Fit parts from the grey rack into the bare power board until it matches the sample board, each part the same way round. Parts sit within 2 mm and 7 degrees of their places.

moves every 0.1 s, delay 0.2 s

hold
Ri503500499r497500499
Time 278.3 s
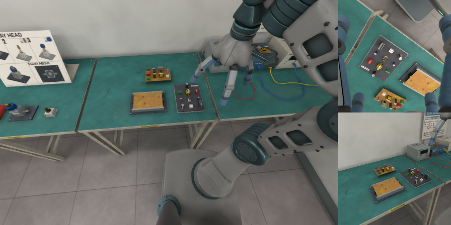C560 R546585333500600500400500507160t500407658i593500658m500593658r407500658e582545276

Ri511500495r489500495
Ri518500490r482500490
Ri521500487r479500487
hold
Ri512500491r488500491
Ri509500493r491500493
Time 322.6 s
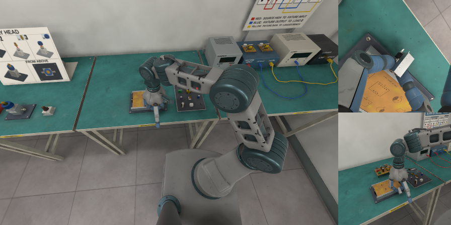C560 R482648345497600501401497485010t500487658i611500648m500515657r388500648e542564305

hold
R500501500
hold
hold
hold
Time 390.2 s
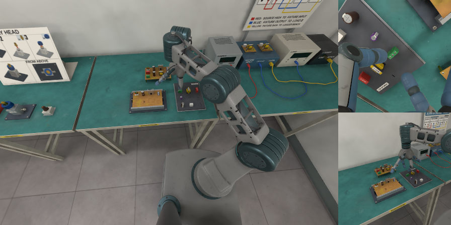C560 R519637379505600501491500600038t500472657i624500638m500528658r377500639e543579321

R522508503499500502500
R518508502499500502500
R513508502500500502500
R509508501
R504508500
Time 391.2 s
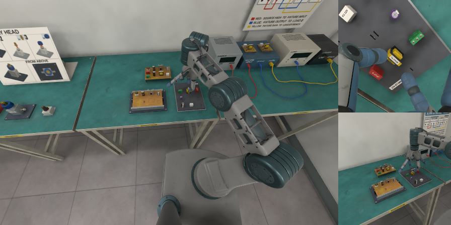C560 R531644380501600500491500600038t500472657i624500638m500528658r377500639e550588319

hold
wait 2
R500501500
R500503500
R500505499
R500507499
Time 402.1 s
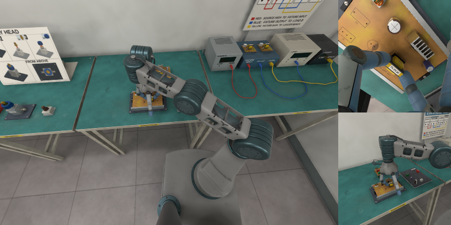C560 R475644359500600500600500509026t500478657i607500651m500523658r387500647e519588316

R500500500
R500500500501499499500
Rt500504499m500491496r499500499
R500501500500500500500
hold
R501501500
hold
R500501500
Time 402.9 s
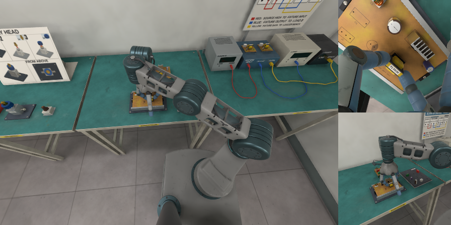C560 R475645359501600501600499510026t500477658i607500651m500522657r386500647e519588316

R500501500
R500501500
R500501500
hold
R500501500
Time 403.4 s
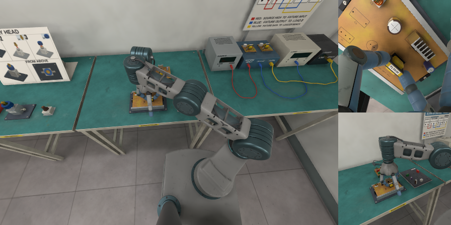C560 R475645359501600501600499510026t500477658i607500651m500522657r386500646e519589316

hold
R500501500
R500501500
hold
hold
hold
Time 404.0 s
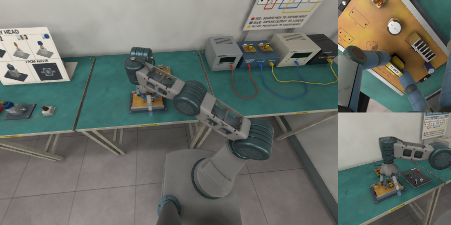C560 R475646359501600501600499510026t500477658i607500651m500522657r386500646e519589316

Rt500503499m500496499
Rt500499500m500499500
Rt500498500m500502500
Rt500495500m500504499
Rt500494500i505500497m500506500r497500498
Rt500496500i511500492m500504500r494500495
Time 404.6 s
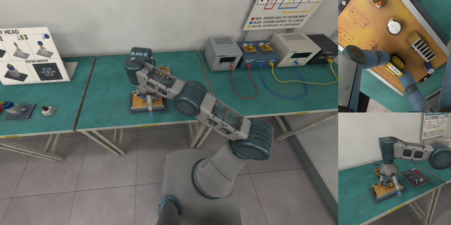C560 R475646359501600501600499510031t500475658i607500651m500524657r386500646e519589316

Ri512500491r494500495
Ri511500491r494500495
Ri507500494r495500496
Ri505500496
R500498500t500501500r498500498
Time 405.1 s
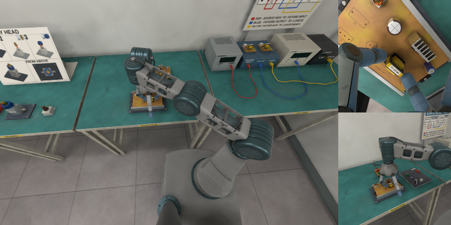C560 R475646359501600501600499510038t500471658i621500641m500528658r378500640e518589316

R501495500
R501492500r499500499
R500490500
R500490500
R500490500
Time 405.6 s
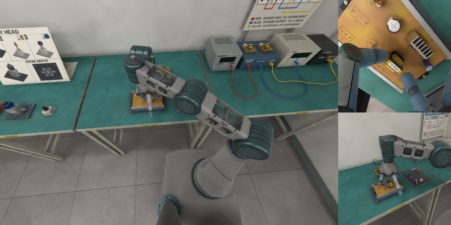C560 R475643359501600501600499510037t500472658i624500638m500528658r376500638e519587316

R500493500
hold
R500499500
hold
hold
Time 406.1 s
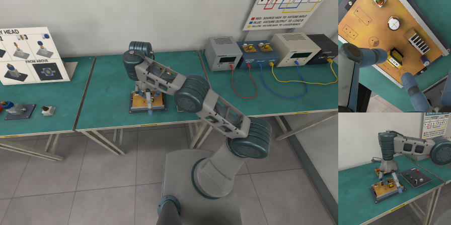C560 R475640359501600501600499510037t500472658i624500638m500528658r376500638e519584316

hold
Re507500497
Re512499495
Re514499495
Re513499495
R500500500e513500496
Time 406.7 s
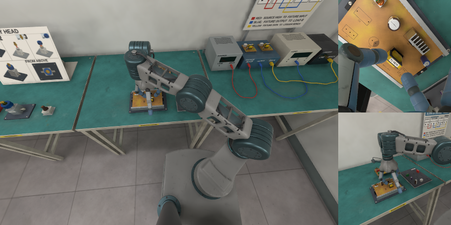C560 R475639359501600501599499510037t500472658i624500638m500528658r376500638e523582315

Re512500497
Re512501499
Re511499500
Re510497501
Re509493503
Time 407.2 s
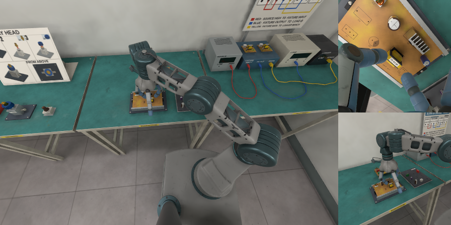C560 R475640359502600501599498510037t500472658i624500638m500528658r376500638e528581314

Re508490504
Re507484505
Re505478505
Re504476505
Re502474505
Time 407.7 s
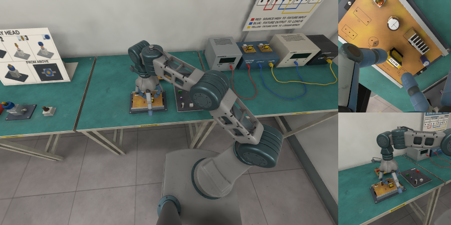C560 R475641359501600501600499510037t500472658i624500638m500528658r376500638e532574315

Re501476505
Rt500506500m500495500e500478504
R502499500500498500500
R504496500500495500500t500505500m500495500
R508497499500491500500t500503499m500497499
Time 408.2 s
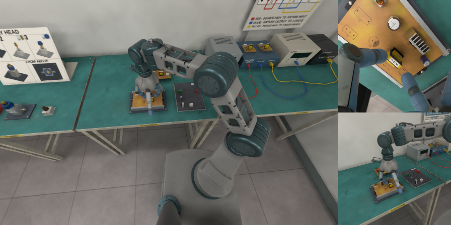C560 R475640359501600501599499510032t500475658i624500638m500526658r376500638e533563317

R511496499500487500500t500505498i497500502m500493498r503500502
R516496498500484500500t500501500i500500499m500498500r500500499
R519497498500482500500i501500499r499500499
R522499498500481500500t500498501
R524500498499481499500
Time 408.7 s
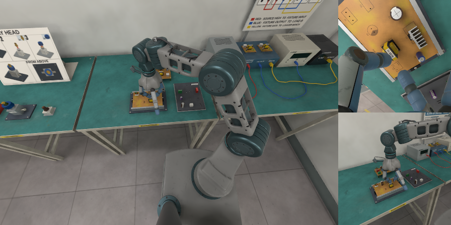C560 R481639359500600501595499531021t500480657i622500639m500520657r377500639e538560315

R526500498499481499500
R527500498500481500500
R529500497500481500500
R530499497500481500500
R531500497499481499500
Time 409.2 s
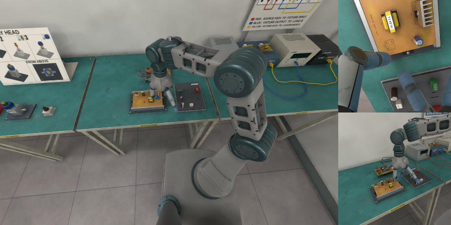C560 R494639357500600501578499563023t500479658i624500638m500521657r376500638e548556310

R531500496499481499500
R531500497500481500500
R531500497500481500500
R530499497500481499500
R529499498499481499500
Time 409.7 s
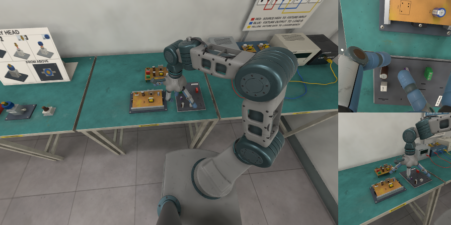C560 R511639356500600501551499586023t500479658i624500638m500521657r376500638e558552304

R527501498499481500500
R526503498500481500500
R523504498500481499500
R520506498500482499500
R517508499500484500500e507503495
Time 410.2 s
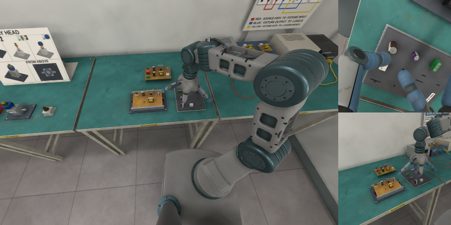C560 R525640355500600501518499598023t500479658i624500638m500521657r376500638e565550299

R514509499500486500500
R510509499499490499500
R505509500500494499500
R502509500500497500500
R501507499
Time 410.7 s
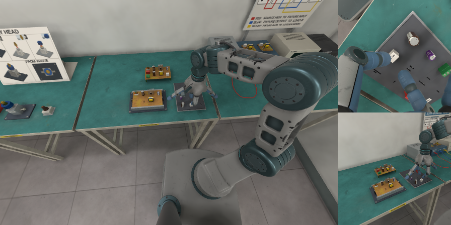C560 R532643354500600500493500600023t500479658i624500638m500521657r376500638e567550298

R500505500
R500504500
hold
hold
hold
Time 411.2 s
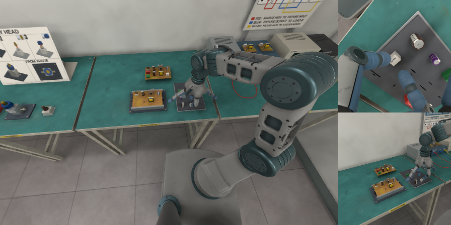C560 R533646354500600500491500600023t500479658i624500638m500521657r376500638e567550298

R500501500
R500503500
R500506500
R500507500
R500508500
R500508500
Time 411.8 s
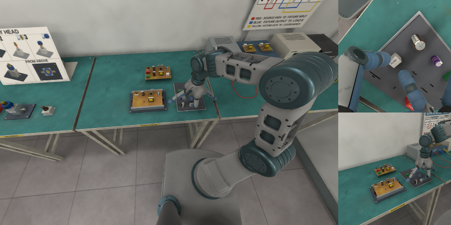C560 R533648354500600500491500600023t500479658i624500638m500521657r376500638e567551299

R500508500
R500507500
R500506500500500501500
R500504500
hold
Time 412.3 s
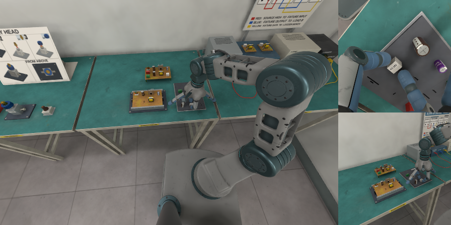C560 R533652354500600500491500600023t500479658i624500638m500521657r376500638e566552300

R500500500
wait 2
R500500500t500505500m500495500
hold
Rt500506500m500495500
Rt500506500m500495500
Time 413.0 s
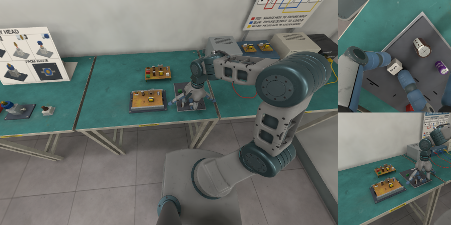C560 R533653354499600500491500600018t500481658i624500638m500519657r376500638e566552300

Rt500501500m500498500
Rt500503498i498500501m500495497r502500502
Rt500504497i494500506m500493496r507500506
Rt500506497i493500506m500492496
Ri493500505m500493497r507500506
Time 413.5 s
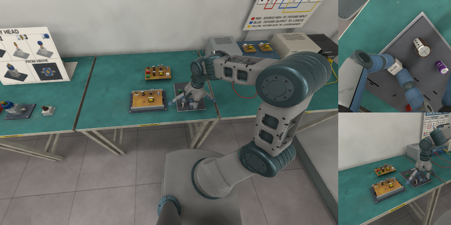C560 R533653354499600500491500600012t500485658i623500639m500516658r377500639e566552300

Rt500505498i493500505r507500505
Ri493500505r506500505
hold
Ri494500504r503500502
Rr499500499
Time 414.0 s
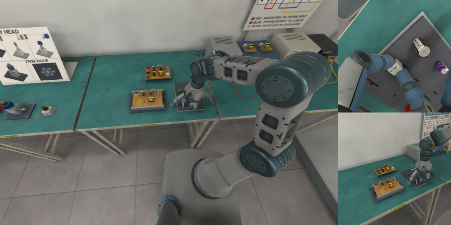C560 R533653354499600500491500600011t500486657i612500648m500516657r387500647e566552301

hold
R500499500r501500501
R500498500
R500497500
Rr498500499
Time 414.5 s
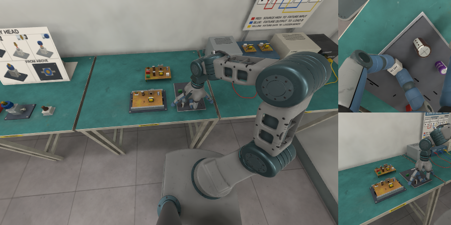C560 R533653354499600500491500600011t500486657i607500650m500516658r388500648e566552300

R501499500
hold
hold
hold
R500496500
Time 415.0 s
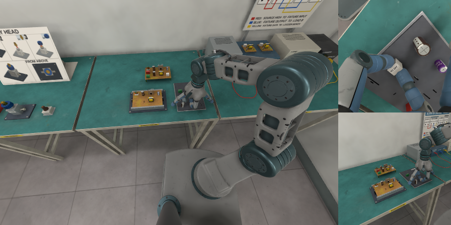C560 R533652354499600500491500600011t500486657i607500650m500516658r387500647e566551300

R500491500
R500485500
R500480500
R499478500500498500500
R499479500500495500500
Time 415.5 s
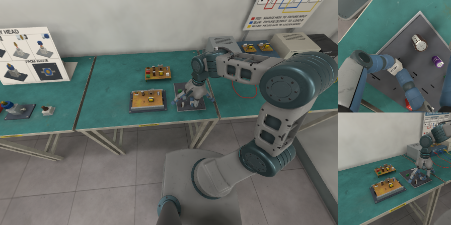C560 R533646354499600500491499600011t500486657i607500651m500516658r387500647e568550298

R498484500500491500500
R497488500500488500500
R496494500499484499500
R495498501499482499500
R493501501500481500500
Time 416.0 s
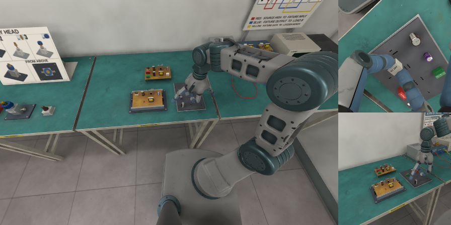C560 R532638354499600500473500596011t500486657i607500651m500516658r387500647e569549297

R493500500500481500500
R493500500500481500500
R492500501500481500500
R491500501500481500500
R490500501500481500500
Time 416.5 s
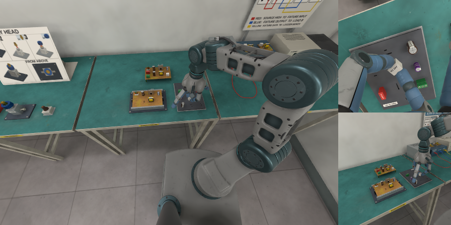C560 R528638354499600500441500581011t500486657i607500651m500516658r387500647e567549298

R489500501500481500500
R489500501500481500500
R489499501500481500500
R488499500500481500500
R487500500500481500500
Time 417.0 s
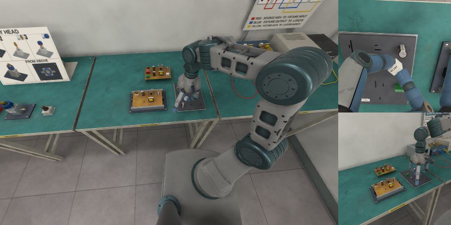C560 R522638355500600499417500556011t500486657i607500651m500516658r387500647e564549301

R487501501500480500500
R487501502500480501500e493505505
R487500501500481501500
R487499500500481500500
R486500501500481500500
